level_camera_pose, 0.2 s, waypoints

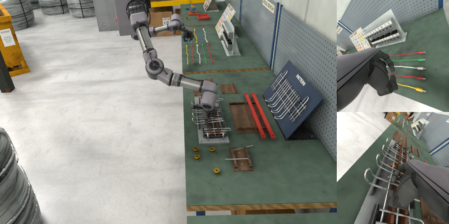R 150 913 1352, -3 100 -1, 20 1 98, 11, tips 15 26 109, 22 61 110, 5 45 63, -12 43 56, -28 40 51. L 108 763 2331, 0 100 0, -80 0 -60, 2, tips 15 -34 108, 22 -59 109, 5 -43 74, -11 -40 66, -27 -38 60. Base. Camera 955, -4 52 85, 100 7 0
R538728588497600499520501598011t500500500i500500500m500500500r500500500l500500500 L527691833500600500420500440002t500500500i500500500m500500500r500500500l500500500 B500500500

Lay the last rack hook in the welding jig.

R538729588489599498519505598000t502512495i499490495m500500501 Lt500501500
